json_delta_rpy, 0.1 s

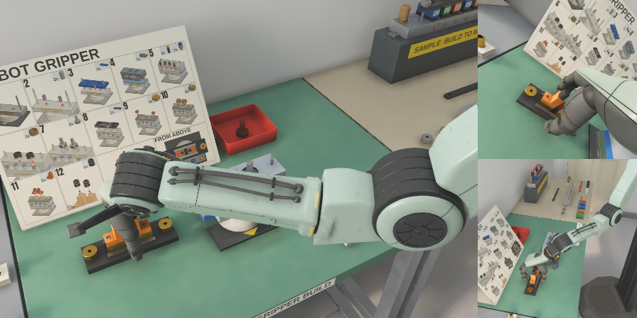R 664 304 880, 0 0 -100, 94 -33 0, 67, tips 19 13 149, 31 99 150, 8 99 150, -13 49 79. Camera 150 548 1524, 52 -54 -66, -72 -69 -1

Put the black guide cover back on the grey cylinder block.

{"arm": {"position": {"x": 0.0, "y": 0.0, "z": -4.2}}}
